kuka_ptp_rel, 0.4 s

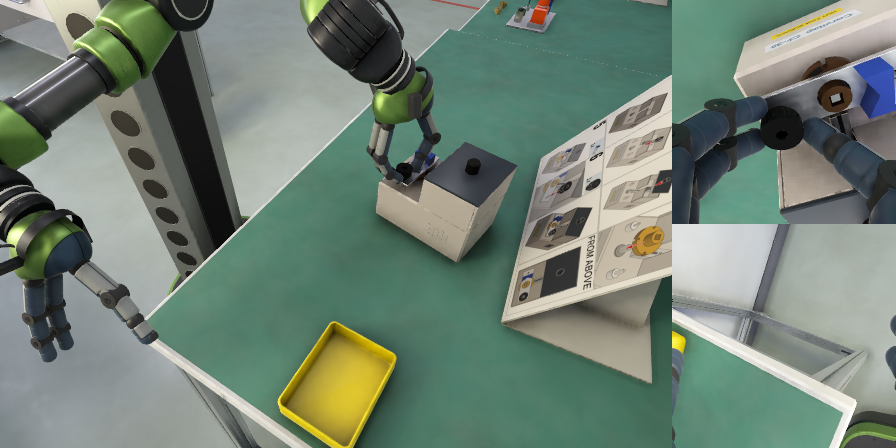R joints 107 -14 96 69 -89 53, 161 -571 95, 42 -42 -80, -90 -13 -41, 126, tips 0 -75 146, 12 74 147, -12 74 147. L joints -57 24 63 -46 -82 -80, 465 -203 114, 17 -9 -98, 81 58 8, 21, tips 0 20 145, 12 -19 147, -12 -18 146. Torso joints 816. Base. Camera 479 -709 522, -16 65 -74, 97 24 0

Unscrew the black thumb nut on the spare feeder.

R: PTP_REL {A1 0.12, A2 -0.02, A3 0.04, A4 0.01, A5 -0.12, A6 -0.03}
L: PTP_REL {A1 2.73, A2 9.09, A3 -13.61, A4 16.44, A5 -17.26, A6 36.91}
L: GRIP(2.8)
L: SET_thumb({thumb_x 0.0, thumb_y -7.1, thumb_z -2.6})
L: SET_index({index_x 0.0, index_y 4.6, index_z -1.2})
L: SET_middle({middle_x 0.0, middle_y 5.0, middle_z -1.1})
